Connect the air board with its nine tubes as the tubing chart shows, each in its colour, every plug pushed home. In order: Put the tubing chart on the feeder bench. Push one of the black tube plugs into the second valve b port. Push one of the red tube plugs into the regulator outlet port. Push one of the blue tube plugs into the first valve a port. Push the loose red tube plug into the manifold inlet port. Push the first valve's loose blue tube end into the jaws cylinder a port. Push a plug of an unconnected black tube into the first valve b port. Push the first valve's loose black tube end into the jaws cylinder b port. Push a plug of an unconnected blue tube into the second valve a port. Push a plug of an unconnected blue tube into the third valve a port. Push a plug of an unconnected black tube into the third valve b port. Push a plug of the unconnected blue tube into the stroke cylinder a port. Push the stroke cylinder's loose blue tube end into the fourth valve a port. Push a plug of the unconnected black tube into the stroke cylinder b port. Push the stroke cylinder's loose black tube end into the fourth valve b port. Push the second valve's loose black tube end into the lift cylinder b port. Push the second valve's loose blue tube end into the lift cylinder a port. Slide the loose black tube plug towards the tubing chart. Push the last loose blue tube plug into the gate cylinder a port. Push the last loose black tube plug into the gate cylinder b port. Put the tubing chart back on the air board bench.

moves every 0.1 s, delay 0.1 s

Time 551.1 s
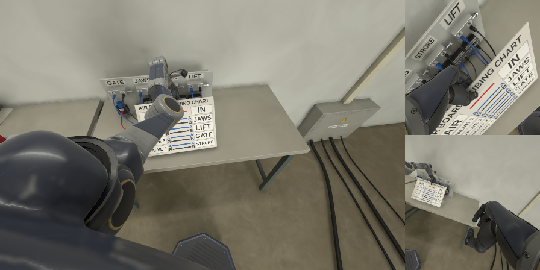C553 R648558249461590522494474596010t518530606i517565608m507544574r490540566l479539559e622570186 L466642410505591459488459409000t515459624i522446624m505449625r489453619l473449610e473583333 E528552

hold
Lt499473487i498517492m500507497r500503498
Lt499490497i499506498m500502499r500501499
Lt500501500i500499500m500499500r500499500l500499500
Lt500502500i501498500m500498500r500498500l500497500
Lt500503500i501497500m500497500r500496500l500496500
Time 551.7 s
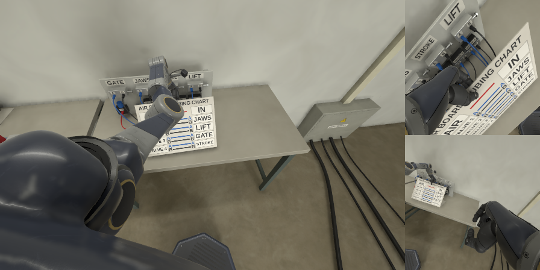C553 R648558249461590522494474596010t518530606i517565608m507544574r490540566l479539559e622570186 L466642410505591459488459409000t516462625i521445625m505448626r488452619l473449610e473583333 E528552

Lt499503499i501496500m500495500r500495500l500495500
L498500499t499511499i500487500m500487499r500485502l500484500
Lt499521499i500479501m500482500r500481503l499477500
Lt500531498i499473501m499473500r499471503l500474500
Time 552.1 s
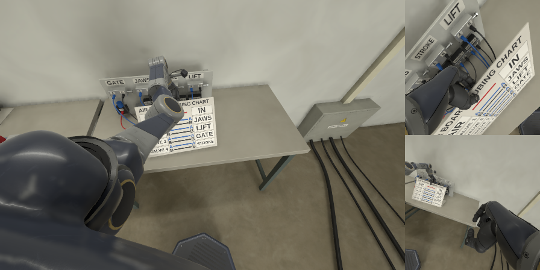C553 R648558249461590522494474596010t518530606i517565608m507544574r490540566l479539559e622570186 L466642410505591459488460409012t515468625i522439625m505443625r488445619l473442610e473583332 E528552

Lt500521500r499478501l500479500
Lt500510500i499491500m499486500r499484500
Lt500500501l500494499
Lr500497500
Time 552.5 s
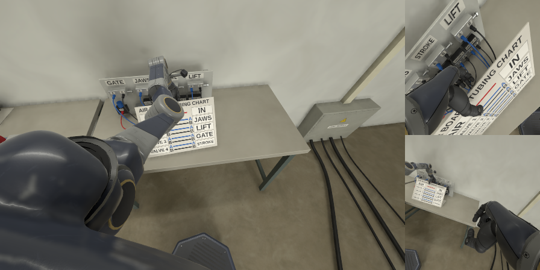C553 R648558249461590522494474596010t518530606i517565608m507544574r490540566l479539559e622570186 L466642410505591459488460409064t515494624i521414626m505416626r487416622l472412610e473583332 E528552

Lt500499500l500498499
L499498499l499496499
L499491500502500500500l499496499
L499482502504500500500l499496499
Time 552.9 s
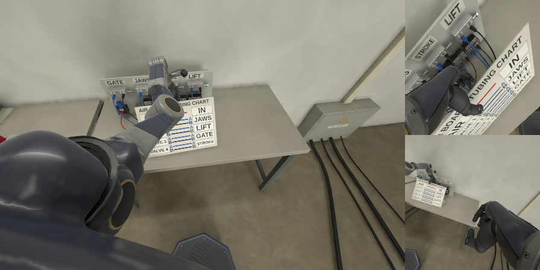C553 R648558249461590522494474596010t518530606i517565608m507544574r490540566l479539559e622570186 L466642410505591459488460409063t515493625i521414626m504415626r487414622l473413610e473583332 E528552

L500470503506500500500l500499500
L501460502507500501500
L505460491506501501500
L512467477506502500500l501501500
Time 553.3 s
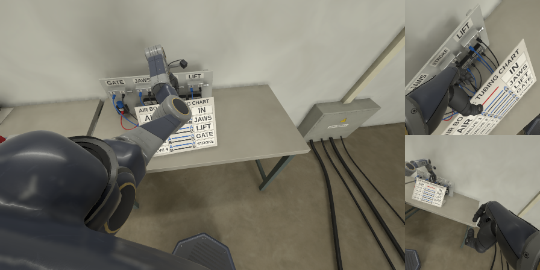C553 R648558249461590522494474596010t518530606i517565608m507544574r490540566l479539559e622570185 L466627412504595468488469406063t515492624i521414626m504415626r487414622l472410609e479582331 E528552

L519478465507503499500
L523488458508504499500e538526468
L525492455508504500500
L524493454507503500500
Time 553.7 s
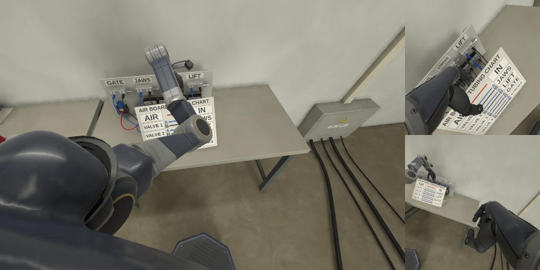C553 R648558249461590522494474596010t518530606i517565608m507544574r490540566l479539559e622570186 L475618397504598480484481403063t515492624i521414626m504415626r487414622l473411609e494591320 E528552

L523493454507503499500
L523494453508504499500
L523494452508504499500e514524454
L523493452508504499500
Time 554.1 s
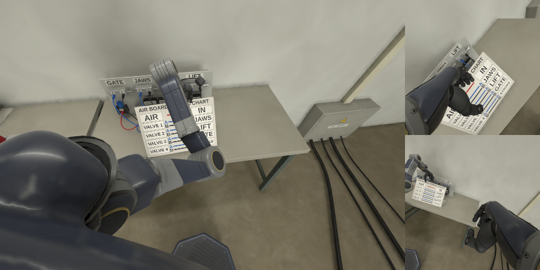C553 R648558249461590522494474596010t518530606i517565608m507544574r490540566l479539559e621570186 L485615379503600492479493402063t515492624i521414626m504415626r487414622l473411609e504604302 E528552

L524493453508504499500
L524493455508503499500
L523493457507503499500
L522493459507503499500e486518457
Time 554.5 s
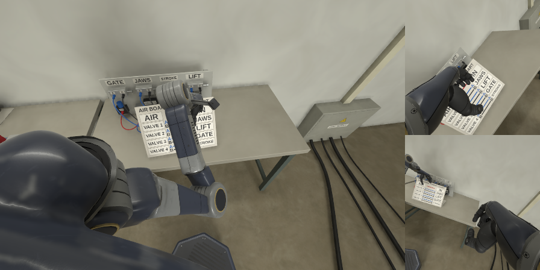C553 R648558249461590522494474596010t518530606i517565608m507544574r490540566l479539559e621570186 L498611357505600508473509404063t515492624i521414626m504415626r487414622l473411609e504615280 E528552

L518495466506503500500e484515464
L512496474504502500500
L506498486502501499500
hold
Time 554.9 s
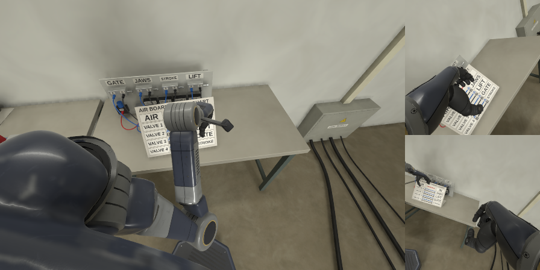C552 R648558249461590522494474596010t518530606i517565608m507544574r490540566l479539559e622570187 L505608344505598517470518406063t515492624i521414626m504415626r487414622l473411609e497622265 E528552

hold
L498500500
hold
hold
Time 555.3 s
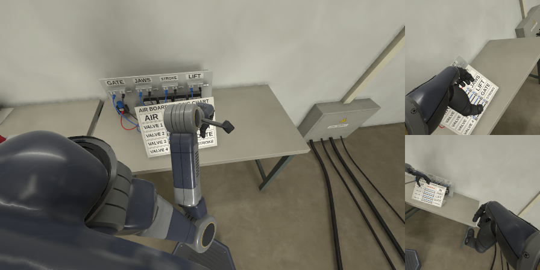C553 R648558249461590522494474596010t518530606i517565608m507544574r490540566l479539559e622570186 L506609344506598517470518406063t515492624i521414626m504415626r487414622l473411609e496622263 E528552

hold
hold
hold
hold
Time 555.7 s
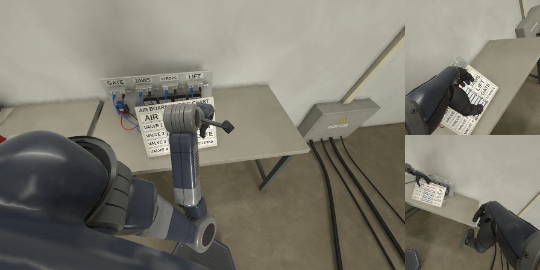C552 R648558249461590522494474596010t518530606i517565608m507544574r490540566l479539559e622570186 L506609344506598517470518406063t515492624i521414626m504415626r487414622l473411609e496622264 E528552

hold
hold
hold
hold
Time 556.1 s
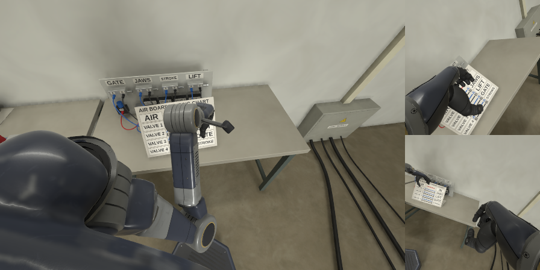C553 R648558249461590522494474596010t518530606i517565608m507544574r490540566l479539559e621570186 L506609344506598517470518406063t515492624i521414626m504415626r487414622l473411609e496622264 E528552

hold
hold
hold
hold
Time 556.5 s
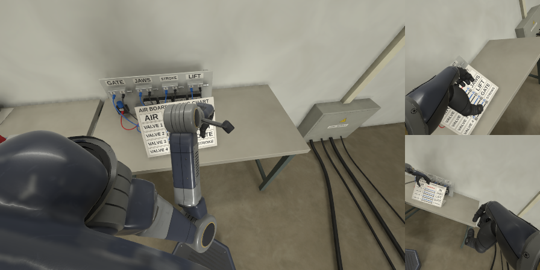C552 R648558249461590522494474596010t518530606i517565608m507544574r490540566l479539559e621570186 L506609344506598517470518406063t515492624i521414626m504415626r487414622l473411609e496622264 E528552

done
